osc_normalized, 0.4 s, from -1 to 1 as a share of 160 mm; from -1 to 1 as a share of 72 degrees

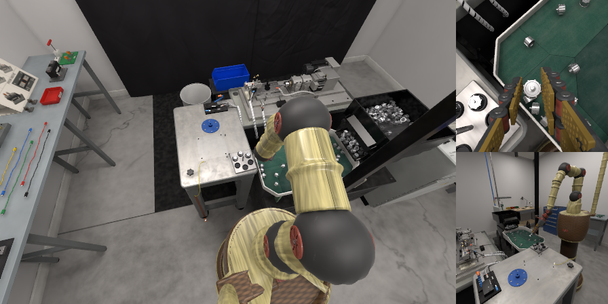R 495 -230 128, 37 -42 -83, -75 -66 0, 26. Base. Camera 42 167 1040, 50 -17 -85, -32 -95 0

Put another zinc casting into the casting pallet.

[0.130, 0.441, -0.104, -0.003, -0.001, 0.105, 0.99, 0.000, 0.000, 0.000]
